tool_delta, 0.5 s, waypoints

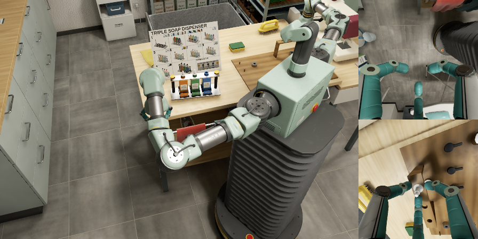R 725 1093 1687, 4 99 13, -54 13 -83, 32, tips 0 -24 146, 21 12 147, -21 12 147. L -123 916 814, 0 100 0, 73 0 68, 44, tips 0 30 132, 26 -15 133, -26 -15 133. Base. Camera 1231, -3 74 67, 100 4 0

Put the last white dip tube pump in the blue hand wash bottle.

R499500500500500500484t500509500i493496500m508495499 L500500500500500500499t500500500i500500500m500500500 B500500500
